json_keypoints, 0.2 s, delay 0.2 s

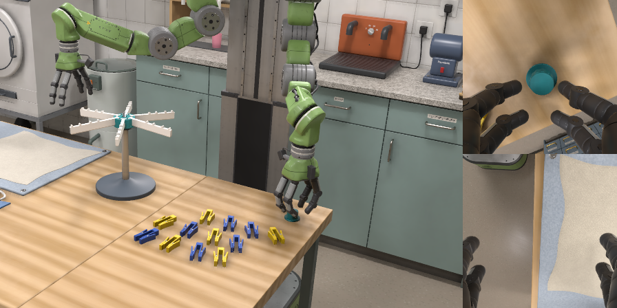R 346 -472 165, 0 0 -100, 100 7 0, 126, tips 18 -74 147, 18 74 147, -18 74 147, -18 -74 147. L 448 375 40, 0 0 -100, -86 51 0, 38, tips 19 27 147, 18 -28 146, -18 -20 145, -18 21 145. Base. Camera 1740 828 741, -83 -42 -38, -47 88 5
{"right": {"points": [345.8, -472.3, 285.2, 272.8, -477.1, 165.3, 418.5, -466.7, 165.1], "thumb": [18.4, -73.8, 146.7], "index": [18.4, 73.7, 146.7], "middle": [-18.4, 73.7, 146.7], "ring": [-18.4, -73.7, 146.7]}, "left": {"points": [447.9, 374.7, 159.9, 422.9, 389.9, 39.9, 473.3, 360.4, 39.9], "thumb": [18.9, 26.9, 146.9], "index": [18.4, -27.5, 146.5], "middle": [-18.4, -20.2, 145.0], "ring": [-18.4, 20.8, 145.3]}, "base": [0.0, 0.0, 0.000]}

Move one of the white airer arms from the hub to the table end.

{"right": {"points": [345.5, -472.6, 285.1, 272.5, -477.4, 165.2, 418.3, -467.0, 165.1], "middle": [-18.4, 73.6, 146.7]}, "left": {"points": [463.2, 309.8, 238.5, 444.9, 331.6, 118.4, 481.5, 287.2, 118.6], "thumb": [18.9, 27.6, 146.8], "index": [18.4, -27.2, 146.5], "middle": [-18.4, -25.1, 146.2], "ring": [-18.4, 25.3, 146.7]}, "base": [-0.1, -0.2, 0.000]}
